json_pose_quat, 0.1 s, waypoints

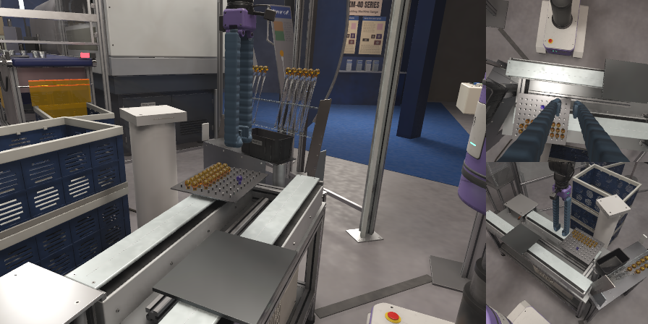R 685 121 294, -1 1 -100, 0 100 1, 36. Camera 307 914 507, 40 -86 -31, -91 -42 2
{"arm": {"position": [0.685, 0.121, 0.294], "rotation": [0.007, 0.002, -1.000, -0.007], "gripper": 0.036}}

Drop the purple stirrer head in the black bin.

{"arm": {"position": [0.695, 0.097, 0.280], "rotation": [0.000, 0.000, -1.000, 0.000]}}
